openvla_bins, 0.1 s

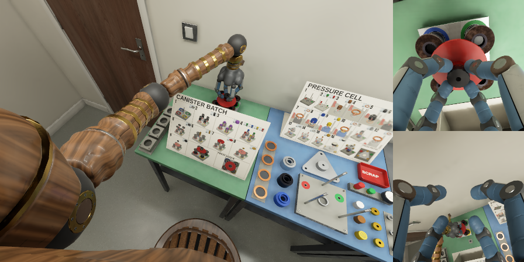R 458 -453 262, 23 -23 94, -1 97 24, 60, tips 0 -40 179, 39 0 178, 0 40 179, -39 0 179. L 171 -199 952, 1 57 82, 99 -13 8, 34, tips 0 27 180, 27 1 181, 0 -27 180, -27 0 180. Base. Camera 1640, 0 -57 -82

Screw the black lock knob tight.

128 128 128 128 128 128 78 128 128 128 128 128 128 128 128 128 128 128 128 128 127 128 128 128 128 23 128 124 125 122 128 124 128 134 124 134 128 125 128 128 128
